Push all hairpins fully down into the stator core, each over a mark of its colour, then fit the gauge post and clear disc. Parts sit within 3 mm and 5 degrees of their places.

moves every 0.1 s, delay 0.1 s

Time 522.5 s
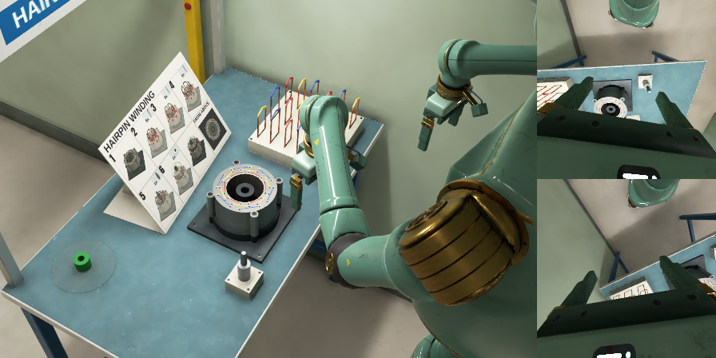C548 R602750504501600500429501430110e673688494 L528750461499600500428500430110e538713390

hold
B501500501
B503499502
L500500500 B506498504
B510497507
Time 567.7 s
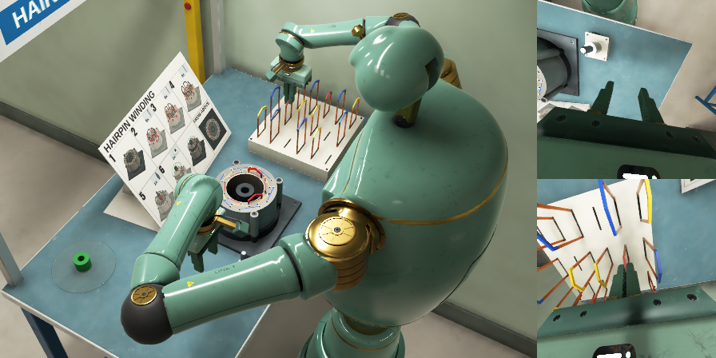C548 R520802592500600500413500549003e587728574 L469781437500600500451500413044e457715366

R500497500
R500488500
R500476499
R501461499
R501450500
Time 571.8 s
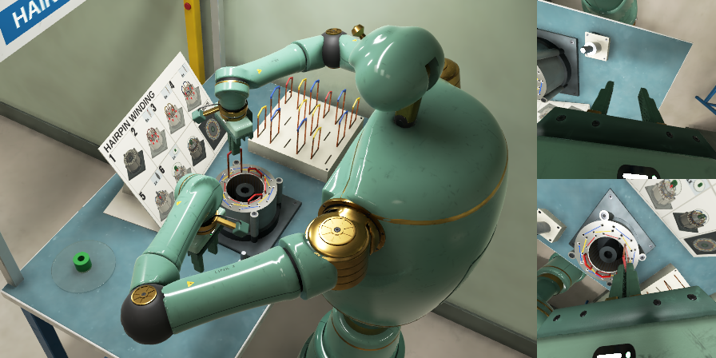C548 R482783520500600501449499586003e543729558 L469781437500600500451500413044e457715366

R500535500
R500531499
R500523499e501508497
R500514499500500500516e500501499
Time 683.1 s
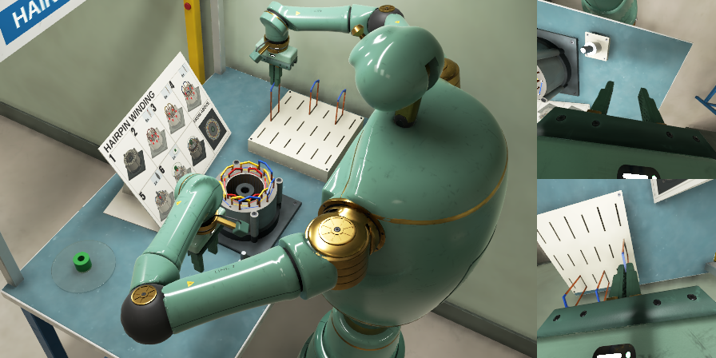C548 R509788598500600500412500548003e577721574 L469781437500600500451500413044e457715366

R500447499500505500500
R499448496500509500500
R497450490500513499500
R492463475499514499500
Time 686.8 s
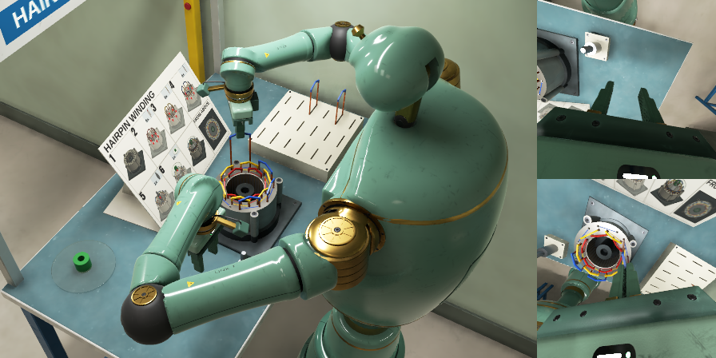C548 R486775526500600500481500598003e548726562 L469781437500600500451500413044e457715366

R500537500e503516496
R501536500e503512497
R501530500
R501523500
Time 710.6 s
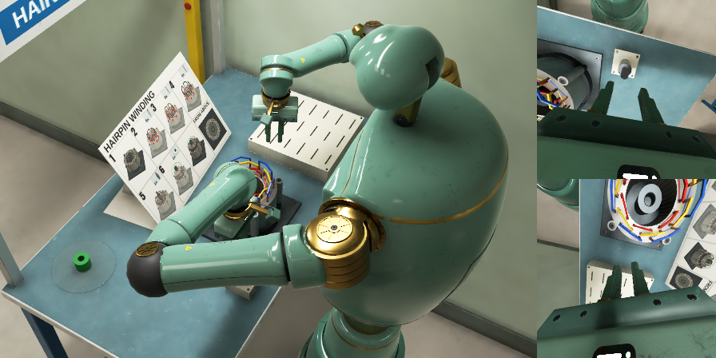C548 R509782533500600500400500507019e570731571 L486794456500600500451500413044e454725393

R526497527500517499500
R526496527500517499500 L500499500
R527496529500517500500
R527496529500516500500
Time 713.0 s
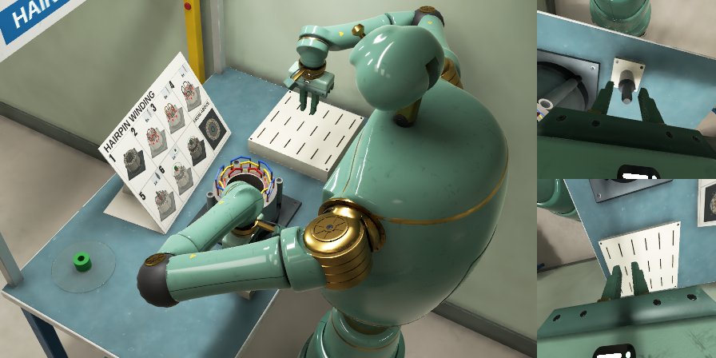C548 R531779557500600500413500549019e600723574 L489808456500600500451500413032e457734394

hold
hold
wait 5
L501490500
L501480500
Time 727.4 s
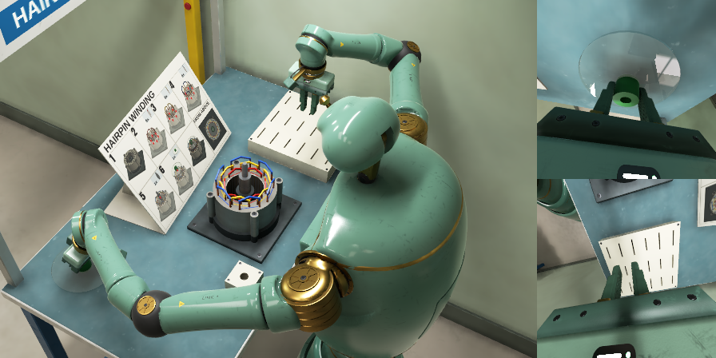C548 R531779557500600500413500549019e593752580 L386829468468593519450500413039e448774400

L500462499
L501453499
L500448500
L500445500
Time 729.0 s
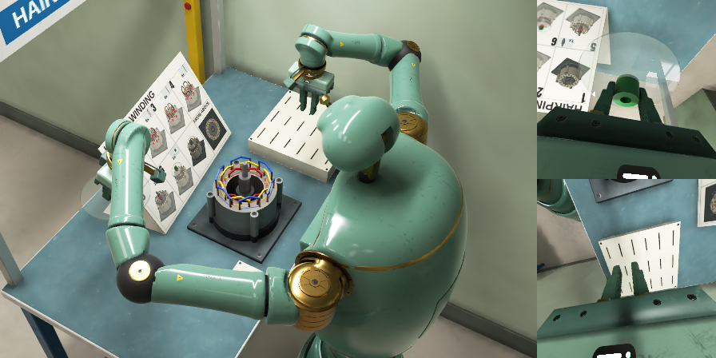C548 R530780557500600500413500549019e593752580 L416772481467592519451500413039e445743402

L551499520
L552499520
L550498519
L550498519
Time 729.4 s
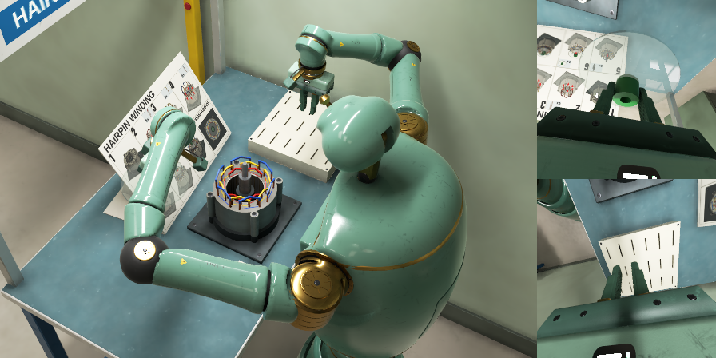C548 R530780557500600500413500549019e593752580 L438772490467592519451500413039e447737409

L551499520
L550499520
L549499519
L550498519
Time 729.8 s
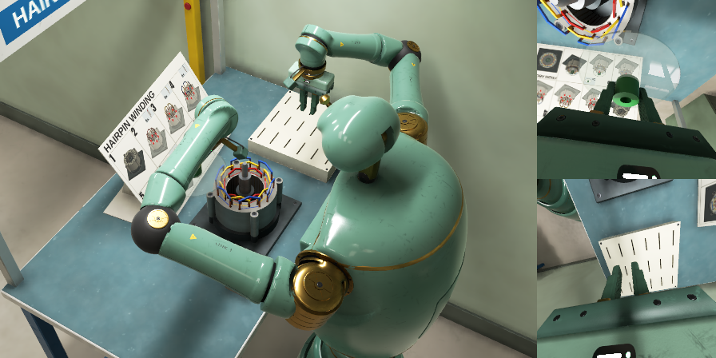C548 R530780557500600500413500549019e593752580 L460772499467593519451500413039e452730421

L550498519e521487533
L547499518e522492533
L536503514e517497525
L523506509e511500516
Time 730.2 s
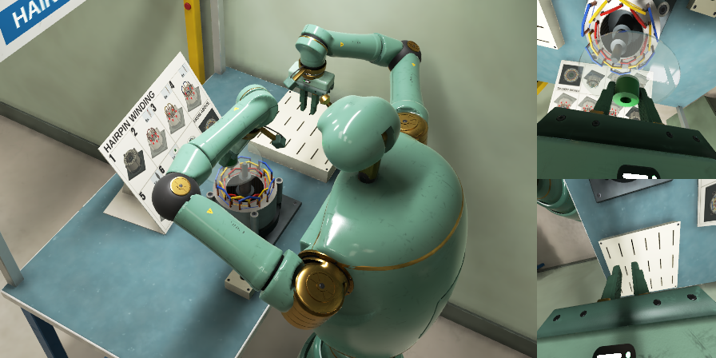C548 R531779557500600500413500549019e593752580 L481772507467593519451500413039e461724435

R500499499 L510504503e505500507
L503500500
hold
hold
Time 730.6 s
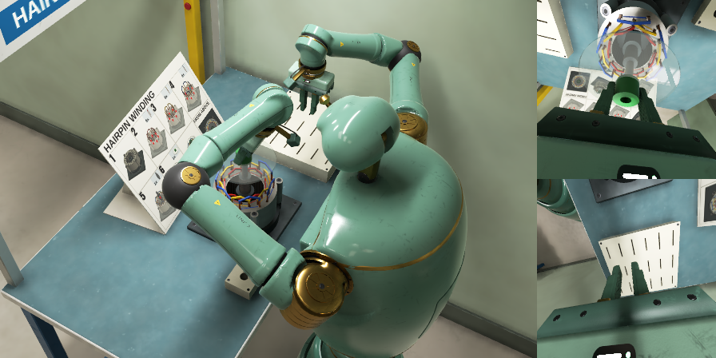C548 R531779557500600500413500549019e593752580 L487774510467593519451500413039e464724440

L500503499
L501506499
L501506499
L501505499
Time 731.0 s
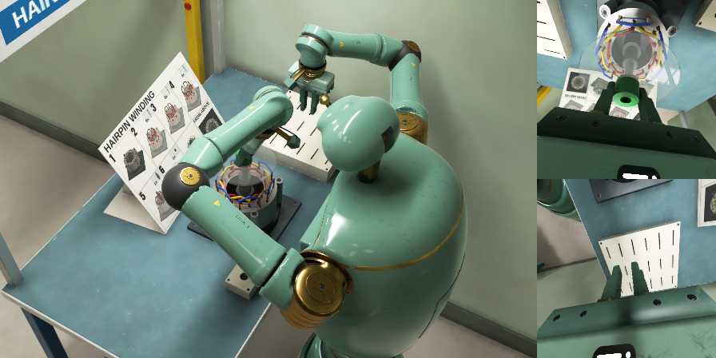C548 R531779557500600500413500549019e593752580 L487776510467593519451500413039e463725440

L501507499
L501509499
hold
hold
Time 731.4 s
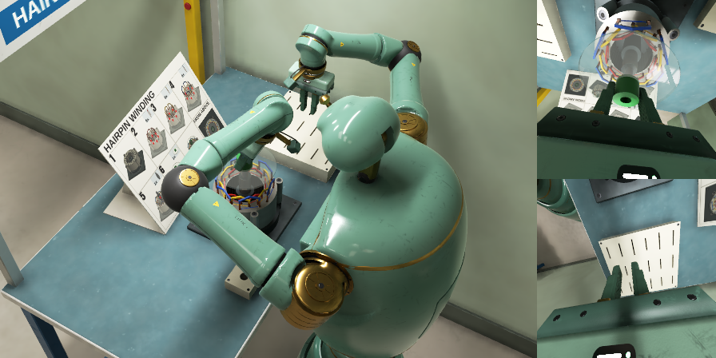C548 R531779557500600500413500549019e593752580 L488780510467593519451500413039e463727440

hold
L500509500
L500517500
L500517499
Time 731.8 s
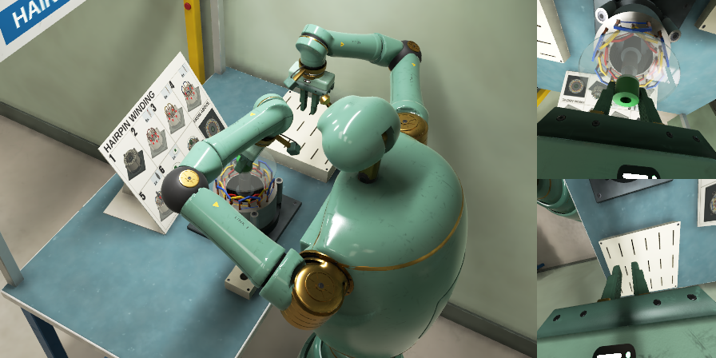C548 R531779557500600500413500549019e593752580 L488783510467593519451500413039e462728441

L501513499
L501510499
L500507500500500500525
L500503500
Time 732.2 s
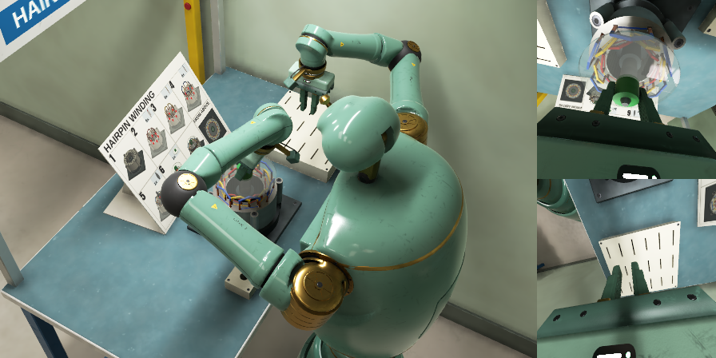C548 R531779557500600500413500549019e593752580 L487788510467592519451500413039e462732441

hold
hold
hold
hold
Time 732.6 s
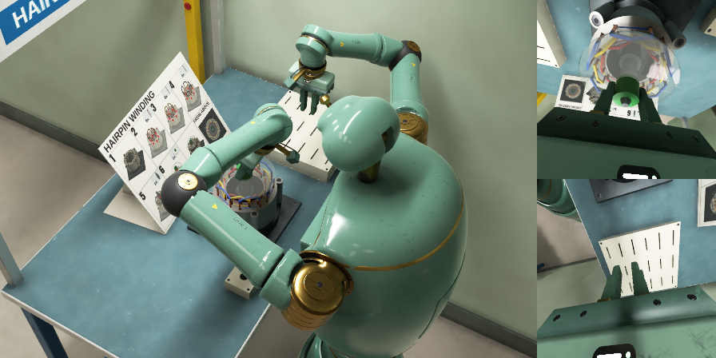C548 R531779557500600500413500549019e593752580 L487788510467593519451500413054e462732441

hold
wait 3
L500488499e500495498
L501475498500500500536e502487496
L505463494
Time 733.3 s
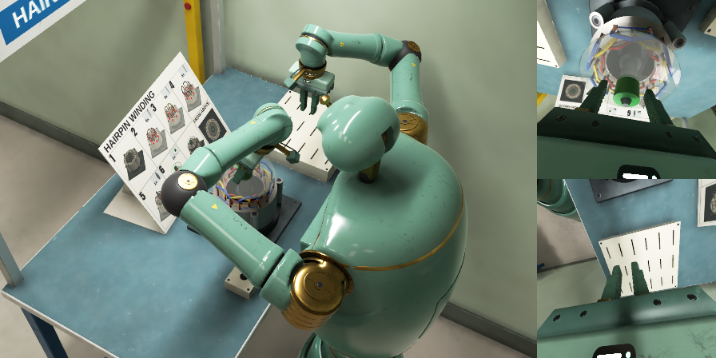C548 R531779557500600500413500549019e593752580 L488787510467593519451500413064e462731441

L511459488
L521467477
L528479469e506473487
L525487471
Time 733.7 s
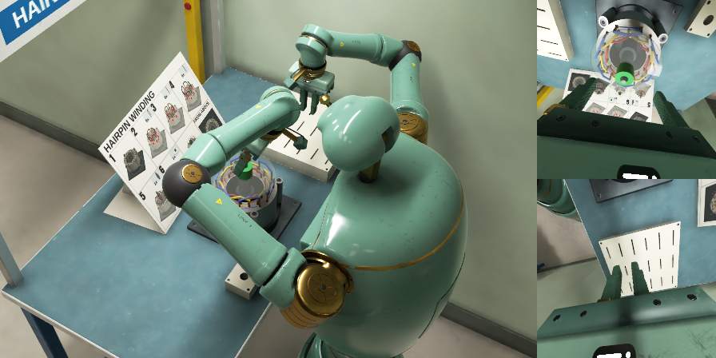C548 R531779557500600500413500549019e593752580 L493771504467592519451501413100e465718437

L517492479
L510496489
hold
L501500499
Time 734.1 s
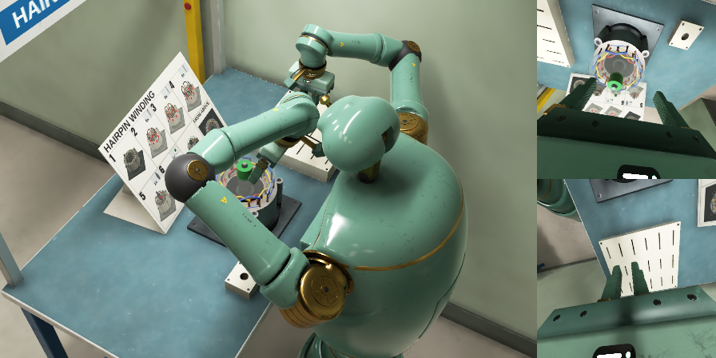C548 R531779557500600500413500549019e593752580 L501767495467592520451501413100e467711434

hold
hold
hold
hold
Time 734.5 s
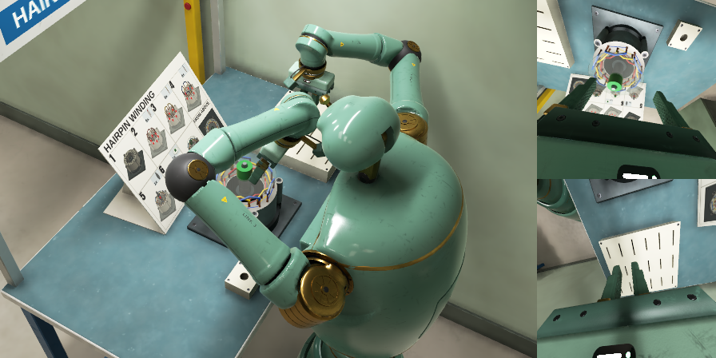C548 R531779557500600500413500549019e593752580 L501767495467593519451500413100e467711434

hold
hold
hold
hold
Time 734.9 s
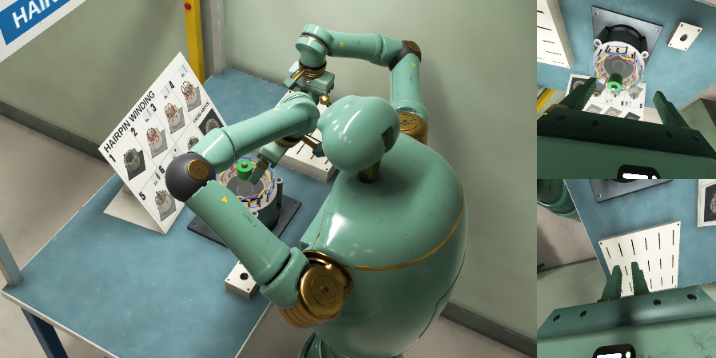C548 R531779557500600500413500549019e593752580 L501767495467593519451500413100e467711434

done
